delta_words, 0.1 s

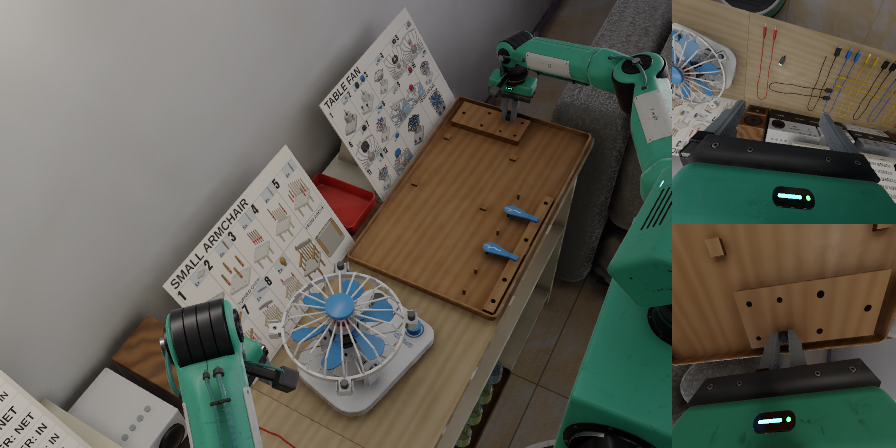R 324 1282 1410, 0 100 1, -88 -1 48, 13. L -222 893 422, 0 100 0, -48 0 -88, 110. Base. Camera 1322, -8 76 64, 99 10 0

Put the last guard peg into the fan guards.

R down 1 tipaway 0 close 13 L right 0 tipaway 0 B500500500
